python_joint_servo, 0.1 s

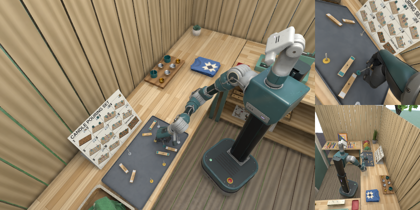R joints 15 31 -20 111 1 -97 65, 512 -262 59, 0 1 -100, 71 -70 -1, 0, tips 17 36 106, 19 52 108, 6 43 73, -10 41 65, -21 39 59. Torso joints 696. Base. Camera 809 226 1187, -31 -53 -79, -82 58 -6
arm.servo_j([0.255, 0.546, -0.344, 1.931, 0.025, -1.693, 1.134])
arm.gripper.move(0.000)
arm.move_thumb(0.017, 0.036, 0.106)
arm.move_index(0.019, 0.052, 0.108)
arm.move_middle(0.006, 0.043, 0.073)
arm.move_ring(-0.010, 0.041, 0.065)
arm.move_little(-0.021, 0.039, 0.059)
torso.move(0.696)
base.move(0.000, 0.000, 0.000)

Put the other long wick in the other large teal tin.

arm.servo_j([0.283, 0.549, -0.332, 1.963, 0.042, -1.746, 1.115])
arm.move_thumb(0.017, 0.038, 0.106)
arm.move_index(0.019, 0.051, 0.107)
arm.move_middle(0.006, 0.043, 0.072)
arm.move_ring(-0.010, 0.041, 0.064)
arm.move_little(-0.021, 0.039, 0.057)
